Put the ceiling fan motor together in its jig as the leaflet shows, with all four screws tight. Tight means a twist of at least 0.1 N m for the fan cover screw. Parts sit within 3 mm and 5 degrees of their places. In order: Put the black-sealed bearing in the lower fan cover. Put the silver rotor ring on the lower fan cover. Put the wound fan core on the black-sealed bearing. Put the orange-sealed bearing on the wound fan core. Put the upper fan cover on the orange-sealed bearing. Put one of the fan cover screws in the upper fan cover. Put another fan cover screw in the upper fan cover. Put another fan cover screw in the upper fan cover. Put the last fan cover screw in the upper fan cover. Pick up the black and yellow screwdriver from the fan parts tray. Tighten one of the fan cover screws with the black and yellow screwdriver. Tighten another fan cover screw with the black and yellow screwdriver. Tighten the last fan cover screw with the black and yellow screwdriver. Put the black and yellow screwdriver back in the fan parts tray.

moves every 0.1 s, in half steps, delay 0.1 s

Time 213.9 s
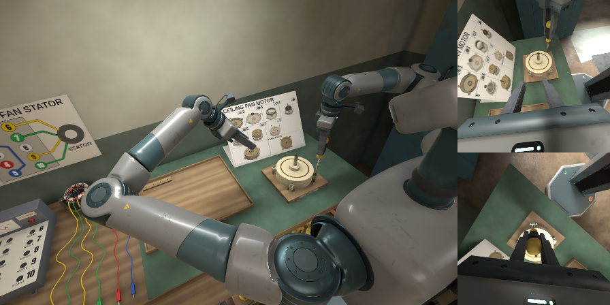C540 R585650425500600499436500423029e667592445 L514629419559576528543500410046e427601333

R501506499500632500500e503488497
R501506499500632500500
R501506499500632500500
R501506499500632500500e502484496
R500506497500632500500
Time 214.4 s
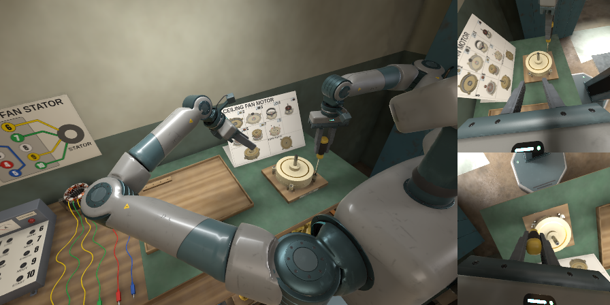C540 R585650425500600499400500510029e668588445 L514629419559576528543500410046e427601333

R500504497500622500500
R500498497500578500500
R501494499500522500500
R501492499500458500500
R503492497500414500500e500510503
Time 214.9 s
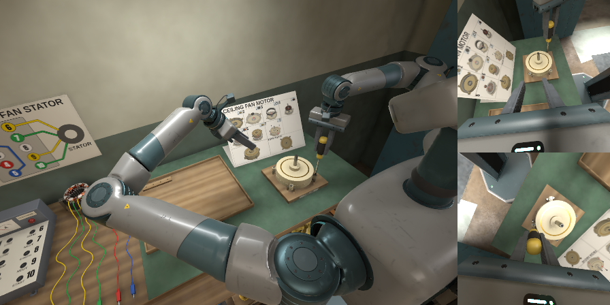C540 R585650425500600500422500563029e668585444 L514629419559576528543500410046e427601333

R502494496500386500500e498512504
R502498496500378500500
R501500499500374500500
R500498500500374500500
R501498499500374500500e496518504
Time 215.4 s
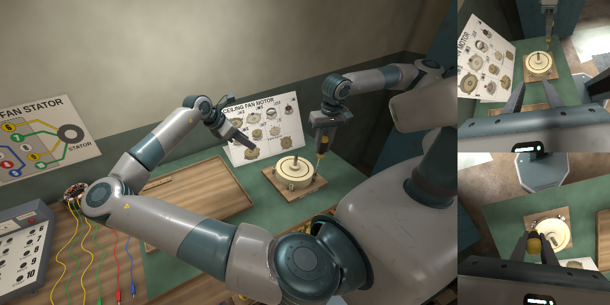C540 R585650425500600499401500484029e668588445 L514629419559576528543500410046e427601333

R501498499500374500500
R500498497500374500500
R500498497500374500500e496514504
R501498499500376500500
R501498499500376500500
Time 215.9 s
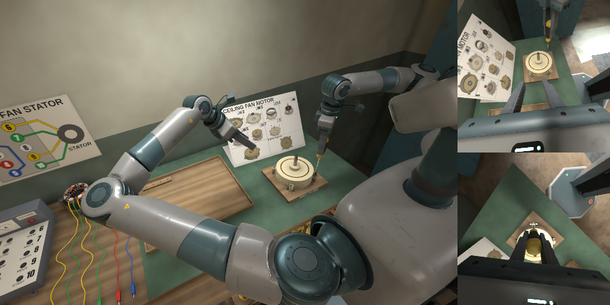C540 R585649425501600500455500410029e667592446 L514629419559576528543500410046e427601333

R501498499500374500500
R501500499500374500500
R500498500500374500500e496518504
R500500497500380500500
R500504497500406500500
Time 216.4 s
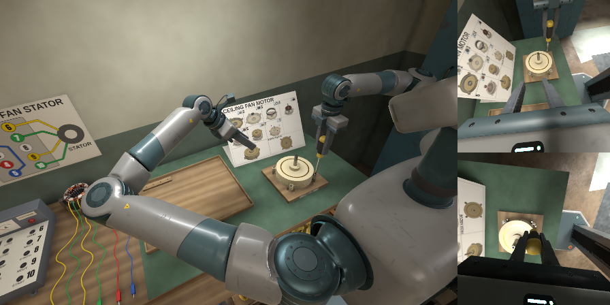C540 R585650425500600500546500411029e666596446 L514629419559576528543500410046e427601333

R502510496500446500500
R501510499500514500500
R500506500500574500500e501492499
R501506499500616500500
R501506499500630500500
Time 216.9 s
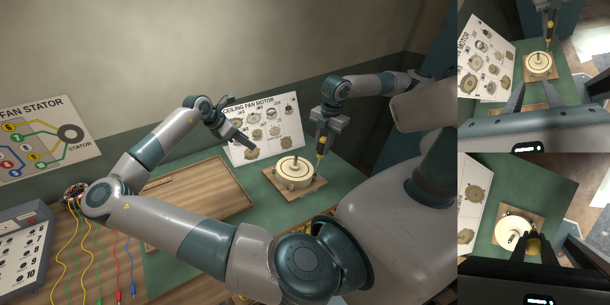C540 R585650425501600500552499415029e666597446 L514629419559576528543500410046e427601333

R501508499500634500500
R501508499500634500500e503488497
R501508499500634500500e503488497
R502508496500626500500e504484496
R503508497500590500500e500494497
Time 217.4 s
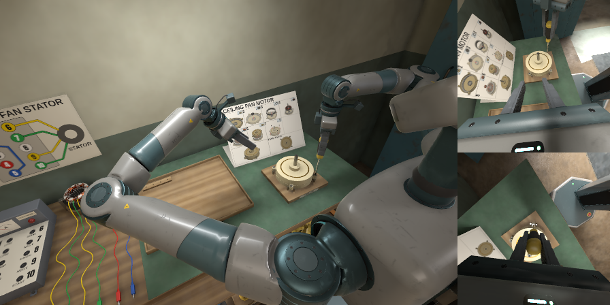C540 R585650425500600499458499409029e667593446 L514629419559576528543500410046e427601333

R501508499500548500500
R501508499
hold
hold
R503508497500532500500
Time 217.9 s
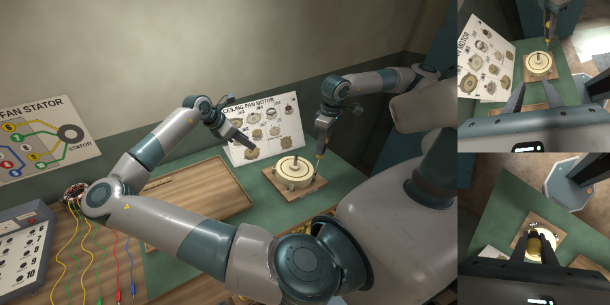C540 R585650425500600499433500425029e667592445 L514629419559576528543500410046e427601333

R501508499500564500500
R501508499500588500500
R501508499500588500500
R501508499500564500500
hold
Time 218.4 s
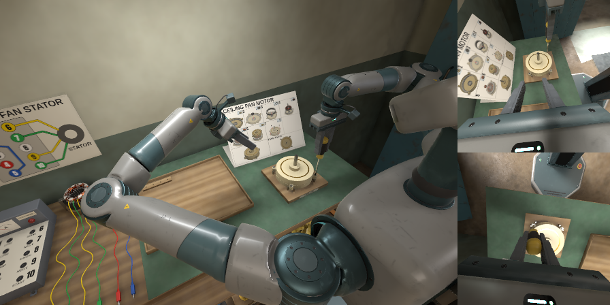C540 R585650425500600499407500464029e667591445 L514629419559576528543500410046e427601333

hold
R503508497500504500500
hold
hold
R501508499500532500500
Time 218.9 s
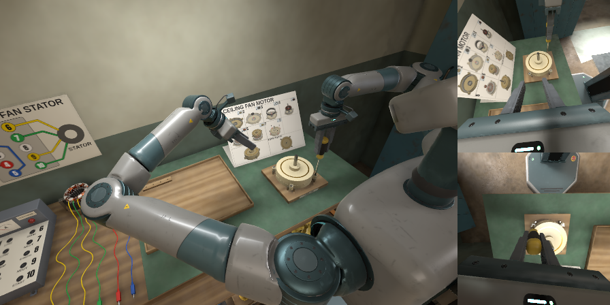C540 R585650425500600499404500472029e667590445 L514629419559576528543500410046e427601333

R501508499500564500500e501492499
R501508499500588500500
R501508499500590500500
R501508499500564500500
R501508499500536500500
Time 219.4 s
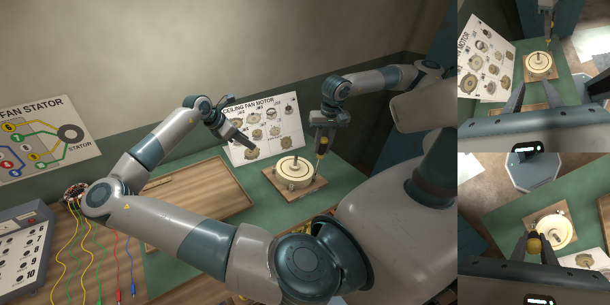C540 R585650425500600500402500518029e668588445 L514629419559576528543500410046e427601333

hold
hold
hold
R501508499500486500500
R501506499500474500500
R501498499500474500500
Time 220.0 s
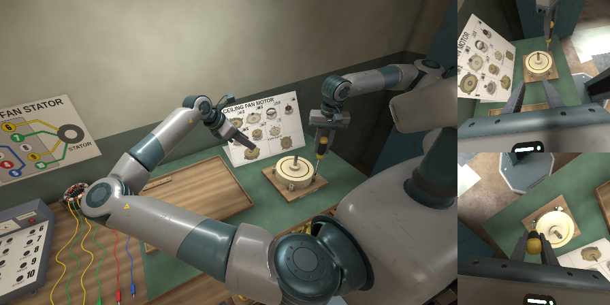C540 R585650425500600500403500525029e668588445 L514629419559576528543500410046e427601333

R501488499
R501472499
R501458499500496500500
R502454496500476500500
R502460496500450500500e496486498
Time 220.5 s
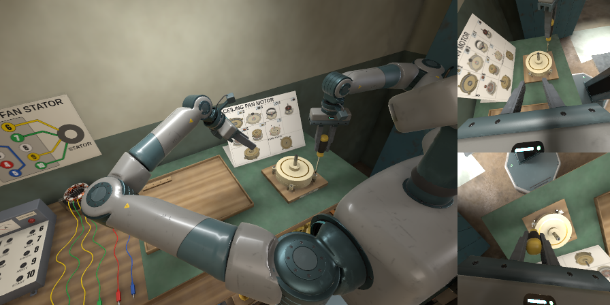C540 R585647425500600500401500514029e668587444 L514629419559576528543500410046e427601333

R500474500500416500500e496498501
R498488504500392500500e493510504
R497496511500374500500e490522507
R492498515500368500500e487526509
R491498522500366500500e487526509
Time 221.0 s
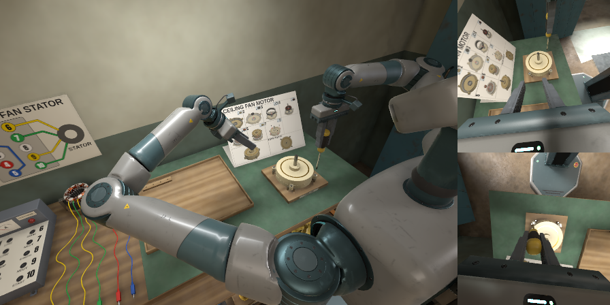C540 R585642426500600499411500454029e667586445 L514629419559576528543500410046e427601333

R488500528500368500500e483530511
R486500532500370500500e484526509
R483498535500372500500
R483498538501372501500
R482498539501372501500
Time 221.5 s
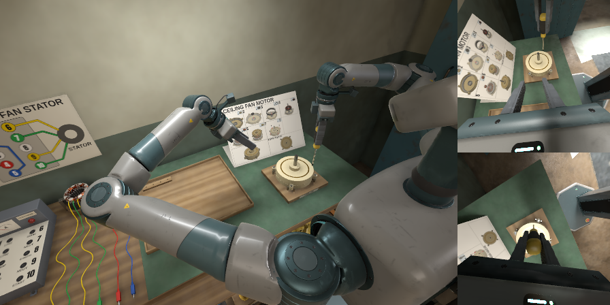C540 R582642432501600499489499401029e663592447 L514629419559576528543500410046e427601333

R482498542501372501500
R482498542501372499500e476520509
R482498542501372499500e477516508
R480498540501372499500e474514508
R480498540500372500500e476512506
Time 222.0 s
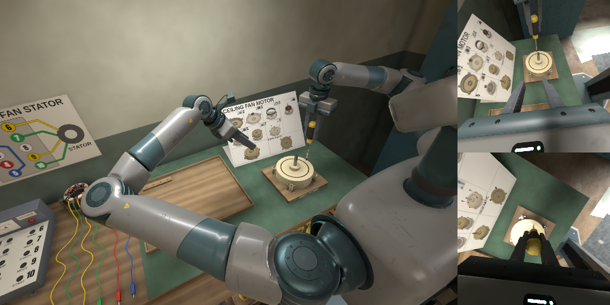C540 R578642442501600500575499434029e659596448 L514629419559576528543500410046e427601333

R482498539500374500500
R485500536500372500500
R485498533501370501500
R486498529501368501500
R488498525501366501500
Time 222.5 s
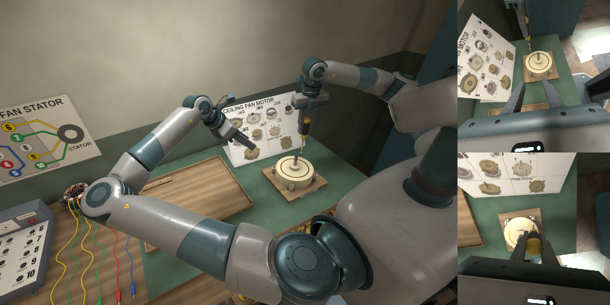C540 R574642450500600500597500524029e655599449 L514629419559576528543500410046e427601333

R491500517501378499500e486496502
R492498512501400499500e494474500
R496496507503432500500e503464497
R499496501501462501500e503474497
hold
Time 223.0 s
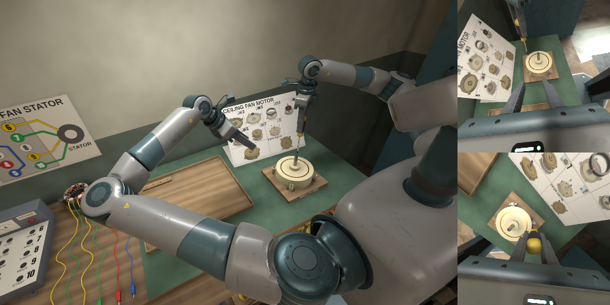C540 R571642455500600500548500588029e653597450 L514629419559576528543500410046e427601333

hold
hold
hold
R503516500e504496499
R504534499e509494497
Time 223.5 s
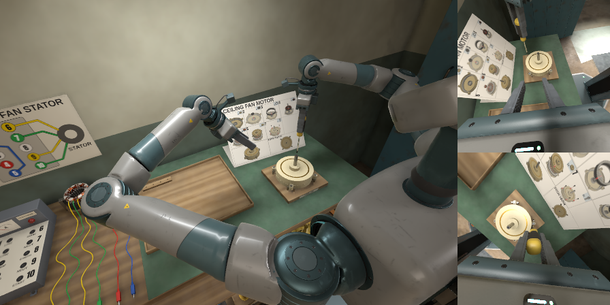C540 R571642455500600501542500591029e654596449 L514629419559576528543500410046e427601333

R504544499e507502499
R504538499500508500500
R501522499500546500500
R501510499500590500500
R501502499500622500500
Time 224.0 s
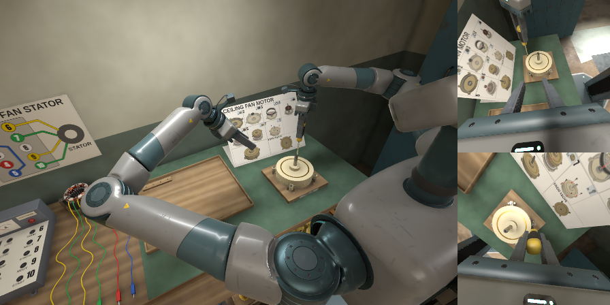C540 R572649455500600500554500584029e656596449 L514629419559576528543500410046e427601333

R501502499500634500500e494490500
R501502499500638500500
R501502499500638500500
R501502499500638500500
R501502499500638500500e501490499
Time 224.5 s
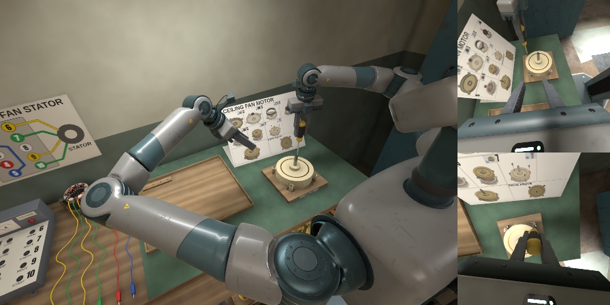C540 R572649455500600500600500501029e655594449 L514629419559576528543500410046e427601333

R501502499500640500500
R501502499501640499500
R501502499501638499500
R501502499501638499500
R503502497501638501500e499490499
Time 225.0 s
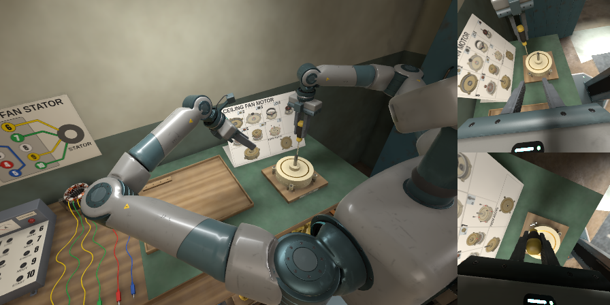C540 R572649455501600499552499414029e655592449 L514629419559576528543500410046e427601333

R503502497501638501500
R503502497501638501500
R501502499501638499500e499488499
R501502499501638499500
R500502500501638499500
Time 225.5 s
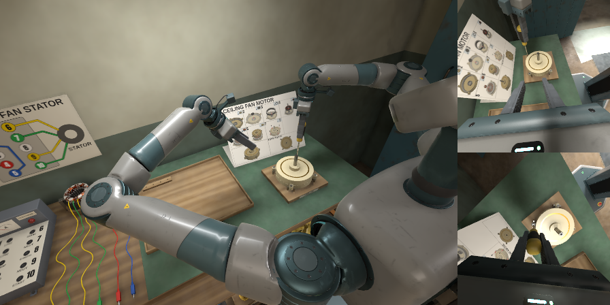C540 R572650455500600499453499412029e657590448 L514629419559576528543500410046e427601333

R501502499501638499500e499488499
R501502499501640499500
R501502499501640499500
R501502499501638499500e496486498
R501502499501638499500
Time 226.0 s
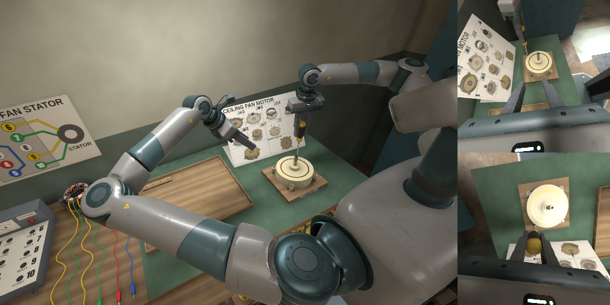C540 R572650455499600499400499495029e657587447 L514629419559576528543500410046e427601333

R501502499501638499500
R501502499500638500500e497484497
R501502499500630500500
R501502499500592500500
R501502499501550499500
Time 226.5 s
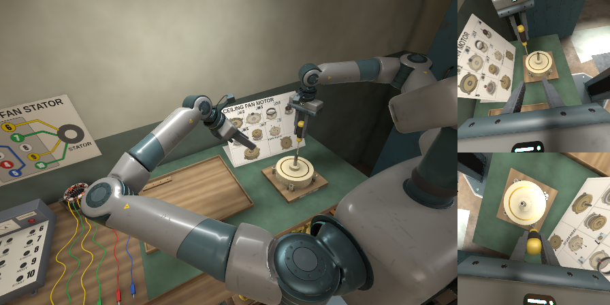C540 R572650455499600500442499582029e657583447 L514629419559576528543500410046e427601333

hold
hold
hold
R501496499500490500500
R501490499500474500500
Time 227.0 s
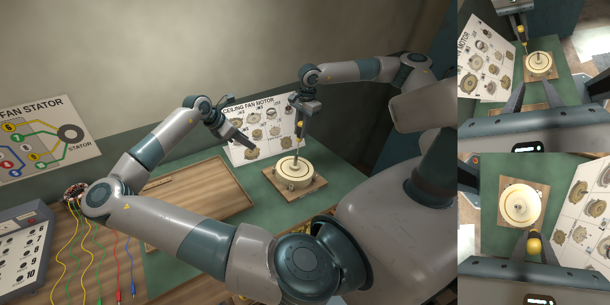C540 R571650455499600500453500589029e657582446 L514629419559576528543500410046e427601333

R501488499500436500500
R503490497500398500500
R502496496500372500500e496514504
R502498496500364500500
R500498497500362500500
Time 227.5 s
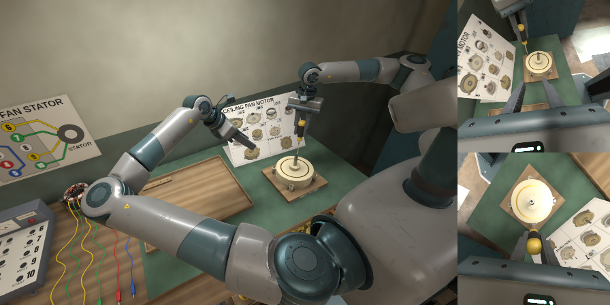C540 R572649455499600499411500545029e657584447 L514629419559576528543500410046e427601333

R501498499500362500500
R501498499500362500500
R501498499501362501500e493514504
R503498497501362501500
R503498497500360500500
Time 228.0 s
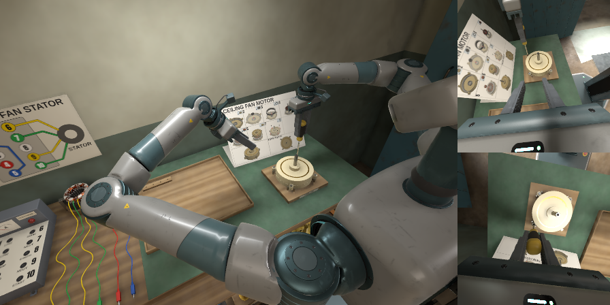C540 R572649455500600499416500446029e656587448 L514629419559576528543500410046e427601333

R501496499500360500500
R500498500500360500500e490512504
R501498499500362500500
R501498499500362500500
R501498499500362500500
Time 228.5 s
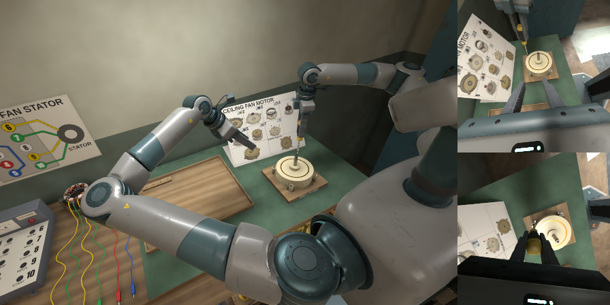C540 R572648455500600500504500400029e656590448 L514629419559576528543500410046e427601333

R501498499500360500500
R500498497500360500500e494512503
R500498497500360500500
R499496499500362500500
R501498499501362499500
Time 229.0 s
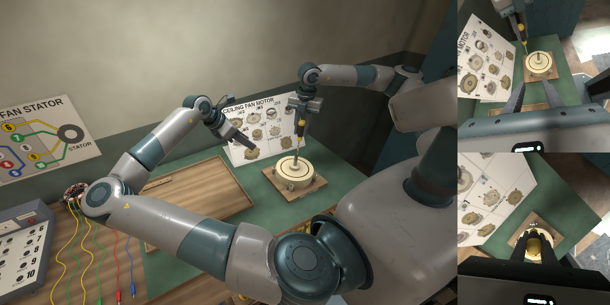C540 R572648455500600500589500454029e656593449 L514629419559576528543500410046e427601333

R501498499501362499500e491510503
R501500499501366499500
R500504497499398499500
R500510497500442500500
R501508499500514500500
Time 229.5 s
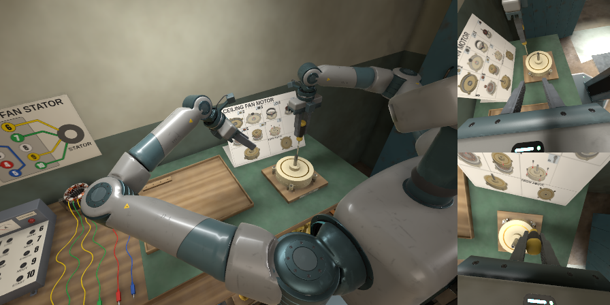C540 R572649455500600500590499543029e655595449 L514629419559576528543500410046e427601333

R501504499500574500500
R501502499500616500500e497492500
R501502499500630500500
R501502499501634499500
R503502497501634499500
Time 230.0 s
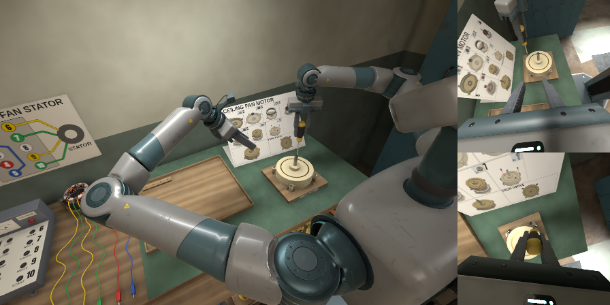C540 R572650455501600500599499484029e655595449 L514629419559576528543500410046e427601333

R503502497500634500500e501490499
R504502499501634501500
R504502499500634500500
R501502499501634499500
R501502499501634499500
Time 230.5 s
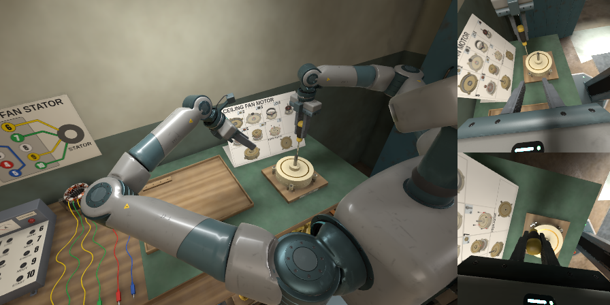C540 R572650455500600499539499408029e656593449 L514629419559576528543500410046e427601333

R501502499501634499500e499488499
R503502497501634499500
R503502497501634499500
R503502497501634499500
R501502499501634499500e499486499
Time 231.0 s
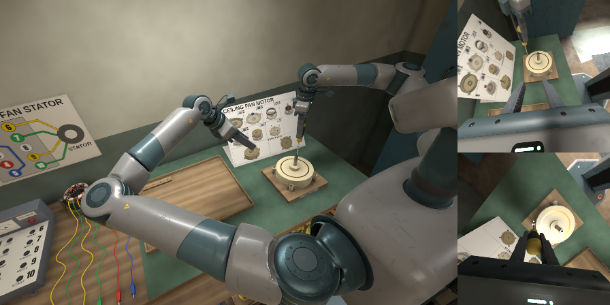C540 R572650455500600499444499417029e656590448 L514629419559576528543500410046e427601333

R501502499500634500500
R501502499501634499500
R501502499501634499500
R501502499501634499500e496486498
R501502499500636500500
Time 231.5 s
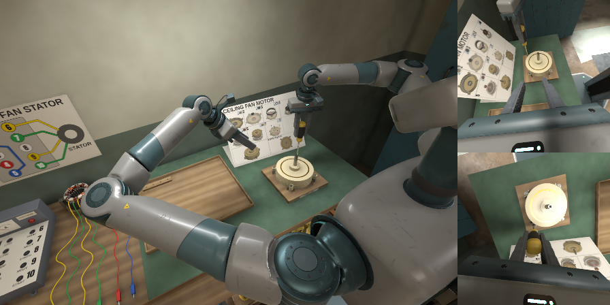C540 R571650455499600499400499502029e657587448 L514629419559576528543500410046e427601333

R501502499500636500500
R501502499500634500500
R501502499500626500500e496488498
R501502499501590499500
hold
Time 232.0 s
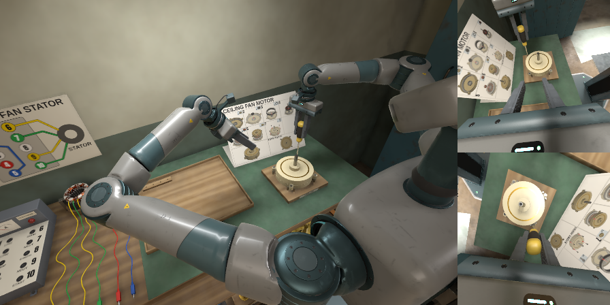C540 R572650455499600500446500584029e657584447 L514629419559576528543500410046e427601333

hold
hold
hold
R501496499500490500500
R501490499500476500500
R501490499500436500500
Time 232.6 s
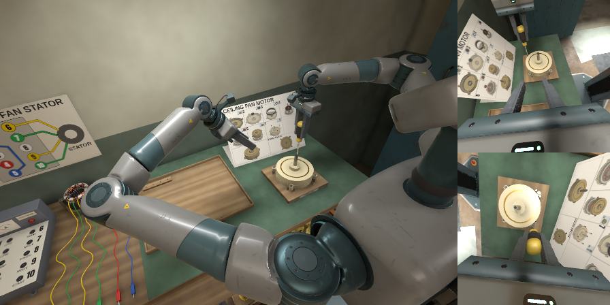C540 R571650455499600500456500590029e657583447 L514629419559576528543500410046e427601333

R503490497500400500500
R503496497500372500500e496516504
R503498497500364500500
R501498499500362500500
R501498499500362500500e496516504
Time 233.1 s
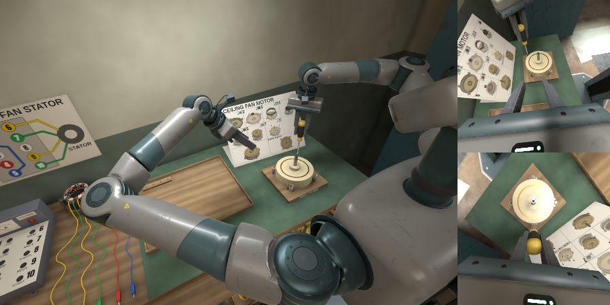C540 R572649455500600500408500539029e657585447 L514629419559576528543500410046e427601333

R500498497500362500500
R502498496500360500500
R502498496500360500500e493516504
R501498499500360500500
R501498499500362500500
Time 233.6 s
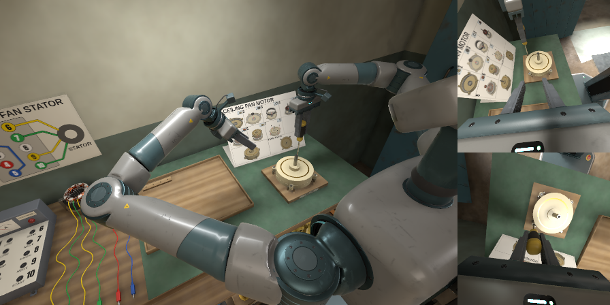C540 R572649455500600499420500440029e656589448 L514629419559576528543500410046e427601333

R501498499500362500500e497512503
R501498499500362500500
R501498499500360500500
R501498499500360500500
R501498499500360500500
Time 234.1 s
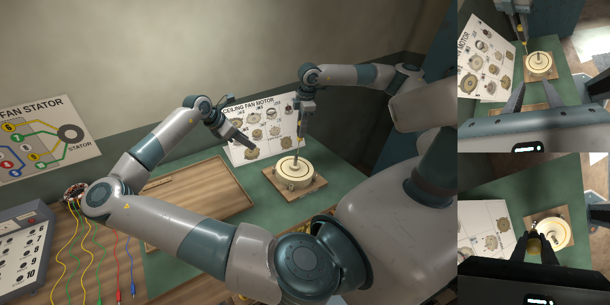C540 R572649455501600500511500401029e656591448 L514629419559576528543500410046e427601333

R501498499500362500500e491510503
R500498500500362500500
R500498500499362499500
R499498499499360499500
R500498497500360500500e491510503
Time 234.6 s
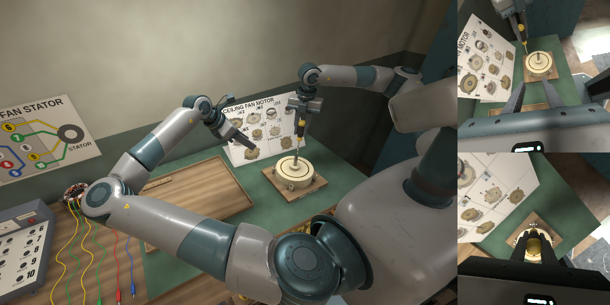C540 R572649455500600500591500459029e656594449 L514629419559576528543500410046e427601333

R500498497500366500500
R503504497500398500500
R501510499500442500500
R501510499500514500500
R501504499501574499500
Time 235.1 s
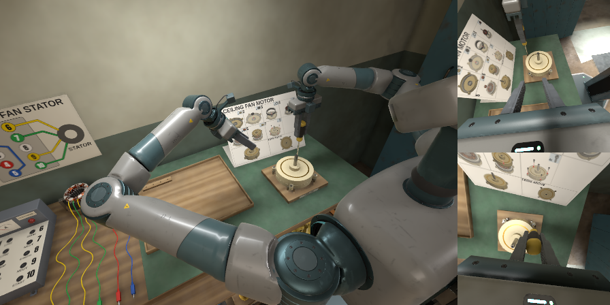C540 R572650455500600500591500543029e655596449 L514629419559576528543500410046e427601333

R501502499501616499500e497492500
R501502499501630499500
R503504500500634500500
R504504499500634500500
R504504499503634500500e501488499
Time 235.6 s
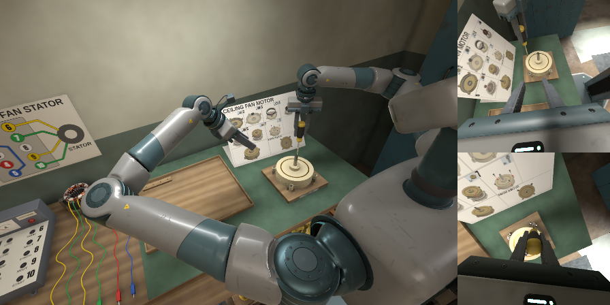C540 R572650455501600500596499471029e655595449 L514629419559576528543500410046e427601333

R503504497501634499500
R503504497501634499500
R501504499501636499500
R501504499501636499500
R503504500500636500500
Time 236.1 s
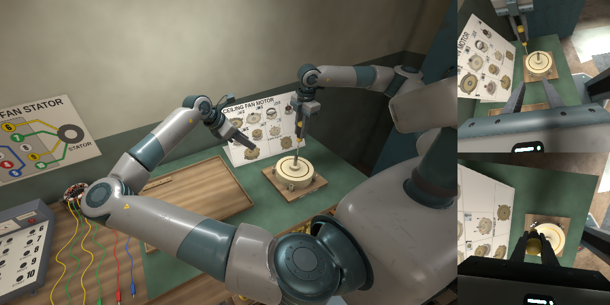C540 R572650455500600500529499404029e656593449 L514629419559576528543500410046e427601333

R504504499500634500500e501492499
R504504499500634500500
R503504497501634499500
R501504499501634499500e496484498
R501504499501634499500
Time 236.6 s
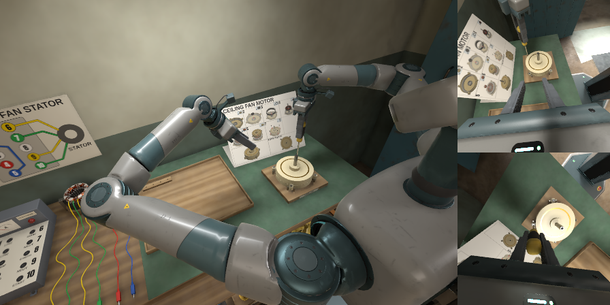C540 R572650455499600499435499424029e656591448 L514629419559576528543500410046e427601333

R501504499501634499500
R501504499501636499500
R501504499500636500500
R501504499500634500500
R501504499500634500500e496486498
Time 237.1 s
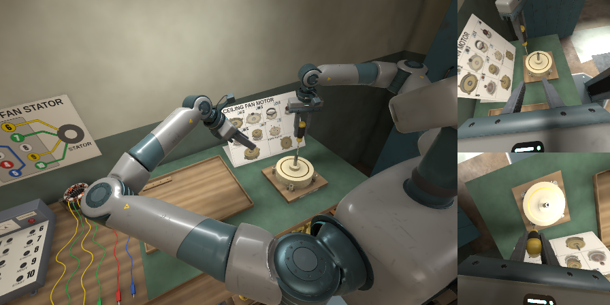C540 R572650455499600500401499513029e657588448 L514629419559576528543500410046e427601333

R501504499500634500500
R501504499500628500500
R501504499500590500500
R501504499500548500500
hold
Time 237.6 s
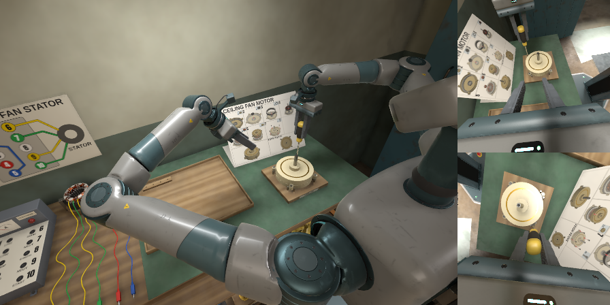C540 R572650455499600500450499587029e657585447 L514629419559576528543500410046e427601333

hold
hold
R501496499500492500500
R501492499500476500500
R501490499500438500500
